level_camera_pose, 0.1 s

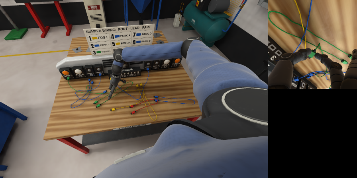R -169 822 644, -20 97 14, -40 5 -91, 64, tips 0 -14 175, 15 126 155, -15 18 178. Base. Head -30 53. Camera 1752, 0 80 60, 100 0 0
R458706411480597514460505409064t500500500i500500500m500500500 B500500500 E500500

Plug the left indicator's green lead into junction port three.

R465706418484597518440505420049t500505498m500489496
